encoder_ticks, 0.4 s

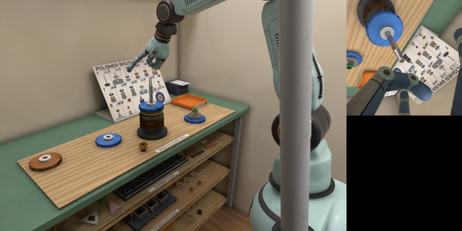R joints 0 4 96 0 44 1, 541 0 298, 45 0 -89, 89 -1 45, 115, tips 0 28 100, 73 42 146, -73 42 146. Torso joints 204. Base. Camera -182 671 535, 61 -68 -40, -75 -67 0
2046,2089,3136,2044,2545,2059,115,0,28,100,73,42,146,-73,42,146,204,0,0,2048

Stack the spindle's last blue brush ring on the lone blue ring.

2074,2074,3156,2056,2540,2036,115,0,28,102,73,42,146,-73,42,146,204,0,0,2048
